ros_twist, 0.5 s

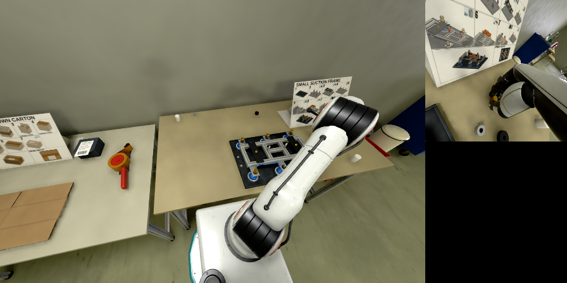R 496 -637 31, 0 0 -100, 44 -90 0, 7, tips 22 51 176, 34 79 178, 8 81 177, -14 57 89, -30 56 80. Base. Camera 16 139 726, 62 -12 -78, -19 -98 0

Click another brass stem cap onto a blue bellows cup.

twist: {linear: {x: -0.083, y: 0.082, z: 0.146}, angular: {x: 0.00, y: 0.00, z: -0.24}}
gripper: {position: 0.000}
thumb: {thumb_x: 0.000, thumb_y: 0.000, thumb_z: 0.000}
index: {index_x: -0.002, index_y: -0.003, index_z: -0.001}
middle: {middle_x: 0.001, middle_y: -0.002, middle_z: 0.000}
ring: {ring_x: -0.001, ring_y: 0.003, ring_z: -0.012}
little: {little_x: -0.001, little_y: 0.003, little_z: -0.008}
cmd_vel: {linear: {x: 0.000, y: 0.000}, angular: {z: 0.000}}
